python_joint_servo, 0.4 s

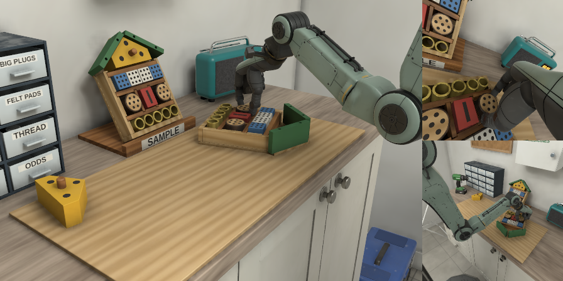R joints 14 8 108 -3 -77 11, 617 -124 73, 6 5 -100, 91 -41 3, 27, tips 19 24 149, 19 86 150, 8 54 76, -13 51 68. Torso joints 776. Base. Camera -59 805 469, 60 -69 -40, -76 -65 0
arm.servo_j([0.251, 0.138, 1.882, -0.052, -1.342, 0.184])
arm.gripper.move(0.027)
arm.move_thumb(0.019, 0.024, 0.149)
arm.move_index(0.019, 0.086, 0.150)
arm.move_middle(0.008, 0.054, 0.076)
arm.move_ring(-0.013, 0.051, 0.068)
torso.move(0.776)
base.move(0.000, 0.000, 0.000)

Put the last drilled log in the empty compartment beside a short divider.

arm.gripper.move(0.028)
arm.move_thumb(0.019, 0.023, 0.149)
arm.move_index(0.019, 0.087, 0.150)
arm.move_middle(0.008, 0.053, 0.077)
